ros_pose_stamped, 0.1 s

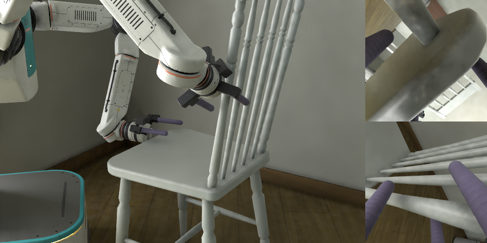R 622 -428 709, 57 66 -48, 7 54 84, 86. L 557 -5 448, 81 -58 1, 50 71 50, 116. Camera 315 -1495 1024, 17 93 -33, 98 -19 -2
right_pose: {position: {x: 0.6219, y: -0.4280, z: 0.7088}, orientation: {x: 0.174, y: 0.843, z: 0.445, w: 0.248}}
right_gripper: {position: 0.0860}
left_pose: {position: {x: 0.5566, y: -0.0052, z: 0.4484}, orientation: {x: 0.381, y: 0.593, z: -0.036, w: 0.708}}
left_gripper: {position: 0.1160}

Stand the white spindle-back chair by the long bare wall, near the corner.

right_pose: {position: {x: 0.6243, y: -0.4272, z: 0.7063}, orientation: {x: 0.175, y: 0.842, z: 0.445, w: 0.249}}
left_pose: {position: {x: 0.5599, y: -0.0080, z: 0.4464}, orientation: {x: 0.381, y: 0.595, z: -0.035, w: 0.707}}
